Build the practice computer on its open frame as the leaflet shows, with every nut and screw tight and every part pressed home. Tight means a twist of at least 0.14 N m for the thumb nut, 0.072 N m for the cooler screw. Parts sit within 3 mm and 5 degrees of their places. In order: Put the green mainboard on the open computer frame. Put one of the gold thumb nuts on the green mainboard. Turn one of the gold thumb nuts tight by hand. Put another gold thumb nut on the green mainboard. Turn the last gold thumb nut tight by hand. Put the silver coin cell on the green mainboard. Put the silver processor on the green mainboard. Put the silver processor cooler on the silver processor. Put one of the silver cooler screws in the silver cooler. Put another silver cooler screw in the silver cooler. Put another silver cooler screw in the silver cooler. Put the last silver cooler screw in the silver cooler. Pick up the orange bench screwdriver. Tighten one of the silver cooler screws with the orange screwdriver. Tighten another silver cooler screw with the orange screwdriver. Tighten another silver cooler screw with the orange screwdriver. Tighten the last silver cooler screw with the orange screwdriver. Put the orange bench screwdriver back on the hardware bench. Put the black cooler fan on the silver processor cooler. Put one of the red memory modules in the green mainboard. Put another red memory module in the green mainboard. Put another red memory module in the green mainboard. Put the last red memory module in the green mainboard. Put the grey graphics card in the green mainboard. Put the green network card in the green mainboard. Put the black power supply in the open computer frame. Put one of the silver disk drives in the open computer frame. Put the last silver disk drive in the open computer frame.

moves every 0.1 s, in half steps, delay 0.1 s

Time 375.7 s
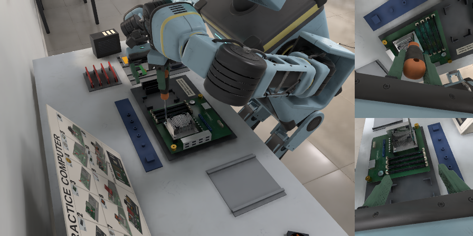C542 R469655472533557425408500460090e472638586 L482635436501600501527499596032e520582369

hold
hold
hold
L500500500500482500500
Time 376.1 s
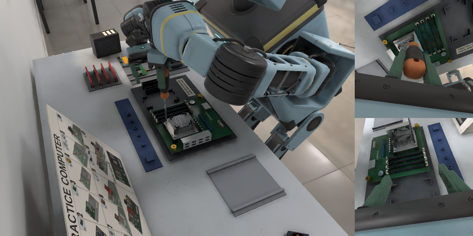C542 R469655472533557425408500460090e472638586 L482634436501600501527499596032e521582369

L500500500500450500500
L500500500500430500500
L501500497501424502500e511476503
L501500497501440502500
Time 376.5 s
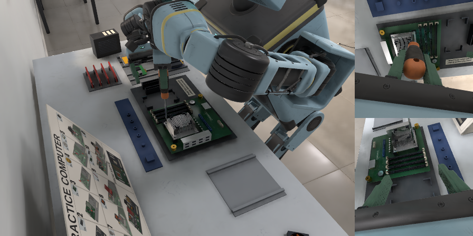C542 R469655472533557425408500460090e472637586 L482635436500600501481499598032e522579369

L500498500500472500500
L499500503
L498500501500500500500
L500500500
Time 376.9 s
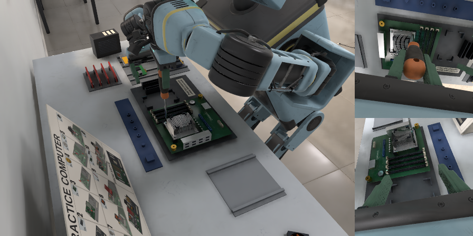C542 R469655472533557425408500460090e472637586 L482635436500600501469499595032e522578369

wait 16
L501500502
hold
hold
hold
hold
hold
hold
L502500499
L502502499
